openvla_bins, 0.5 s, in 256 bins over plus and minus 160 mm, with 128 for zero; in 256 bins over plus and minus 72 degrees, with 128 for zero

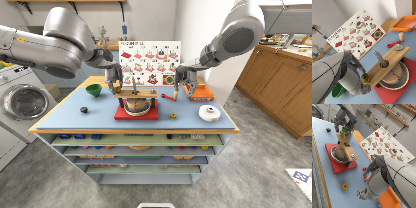R 107 -51 420, 0 77 63, -56 -53 64, 27, tips 14 20 134, 16 81 136, 7 47 80, -11 43 71. L -169 -70 454, -1 78 63, -21 61 -76, 23, tips 14 -23 134, 17 -78 136, 7 -46 79, -11 -43 71. Camera 380, 0 -77 -63

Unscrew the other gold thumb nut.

128 128 128 128 128 128 69 128 128 128 128 128 128 128 128 128 128 128 128 128 128 128 128 189 178 56 128 128 128 128 128 128 128 128 128 128 128 128
